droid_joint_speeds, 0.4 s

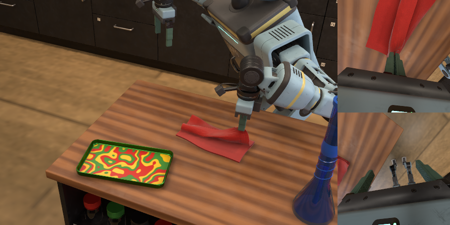R joints 152 7 -88 80 -61 100 -104, 459 20 205, 0 0 -100, 0 -100 0, 110. L joints 14 86 42 118 -78 111 -9, 356 467 78, -1 -7 -100, -62 -79 6, 3. Torso joints 342. Camera 965 1403 891, -29 -76 -57, -94 35 1

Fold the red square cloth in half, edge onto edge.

[0.00, 0.00, 0.00, 0.00, 0.00, 0.00, 0.00, 0.00, -0.11, 0.18, -0.17, -0.62, 0.05, -0.24, 0.16, 1.00, 0.000]
